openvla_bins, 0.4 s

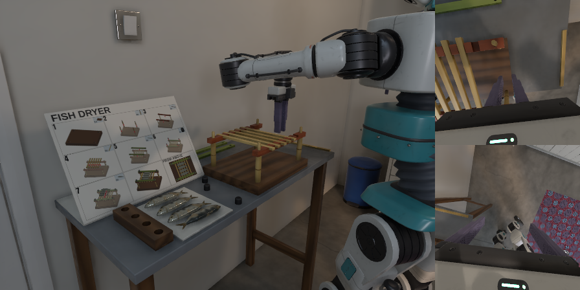R 734 -203 1098, 0 95 31, 82 17 -54, 128. L 243 -63 1110, 1 95 30, 67 -23 71, 25. Base. Camera 412, 0 -95 -31

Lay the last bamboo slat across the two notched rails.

128 128 128 128 128 128 255 175 138 183 128 126 128 49 128 128 128
